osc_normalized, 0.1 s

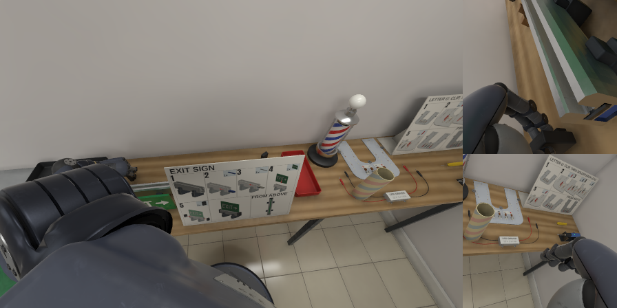R 459 -383 388, 0 0 -100, 100 0 0, 96, tips 15 -12 123, 21 106 124, 4 106 125, -13 107 122, -28 104 102. L 206 650 47, 30 29 -91, -74 67 -3, 11, tips 15 -32 124, 24 -58 126, 6 -59 125, -10 -43 56, -22 -42 51. Base. Head 34 52. Camera 112 42 725, 51 34 -79, 56 -83 0

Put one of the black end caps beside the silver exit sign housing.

[0.000, 0.000, 0.000, 0.000, 0.000, 0.000, -1.00, 0.000, 0.000, 0.000, 0.000, 0.000, 0.000, 0.000, 0.000, 0.000, 0.000, 0.000, 0.000, 0.000, 0.000, 0.000, 0.002, 0.002, -0.008, 0.000, 0.000, 0.000, 1.00, 0.000, 0.000, 0.000, 0.000, 0.000, 0.000, 0.000, 0.000, 0.000, 0.000, 0.000, 0.000, 0.000, 0.000, 0.000, 0.000, 0.000, 0.000, 0.000, 0.000]
